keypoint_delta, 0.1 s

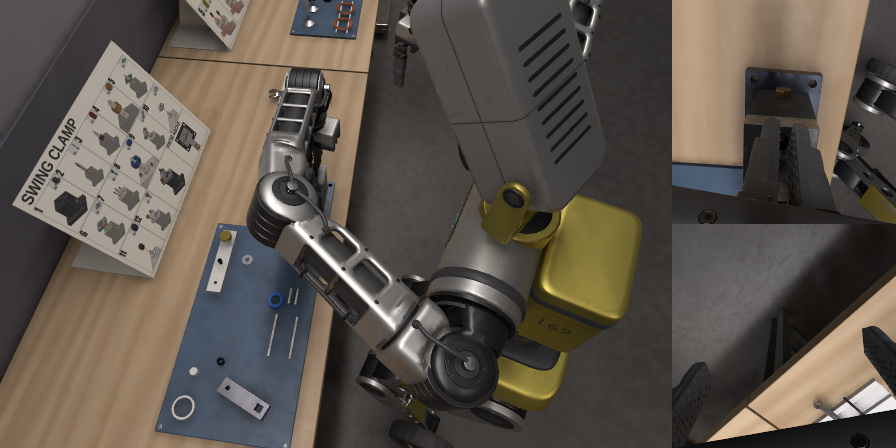R 151 664 765, 0 100 0, -65 0 -76, 110. L -68 785 613, 0 100 0, 96 0 -28, 8. Base. Camera 898, -2 87 50, 100 2 0

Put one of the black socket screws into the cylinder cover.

R500500500 L501501498488500494514500507 B500500500
